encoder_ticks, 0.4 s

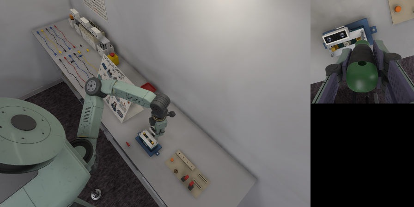R joints -42 115 66 111 57 100 -53, 588 -145 235, 0 0 -100, -42 -91 0, 30. Torso joints 612. Base. Camera 232 -424 1094, 45 39 -81, 68 -73 3
1568,3358,2804,3316,2701,3191,1449,30,612,0,0,2048

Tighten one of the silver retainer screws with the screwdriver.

1565,3365,2807,3316,2697,3186,890,0,612,0,0,2048
